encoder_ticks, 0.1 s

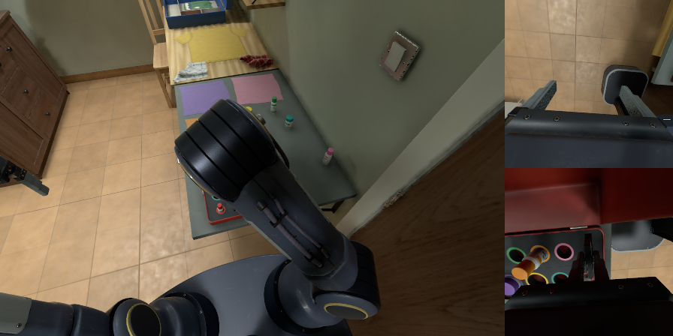R joints -60 58 -48 118 41 33 77, 372 -68 849, 0 0 -100, -100 -1 0, 14. L joints 20 15 -6 82 -17 75 -23, 419 460 1073, 0 0 -100, 0 -100 0, 110. Torso joints 530. Base. Head -15 55. Camera 42 -17 1532, 55 -15 -82, -26 -97 0
1370,2704,1500,3386,2519,2423,2921,14,2281,2213,1980,2981,1855,2903,1787,110,530,0,0,2048,1876,2674

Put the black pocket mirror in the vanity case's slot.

1370,2703,1500,3387,2519,2423,2921,22,2281,2213,1980,2981,1855,2903,1787,110,530,0,0,2048,1876,2674
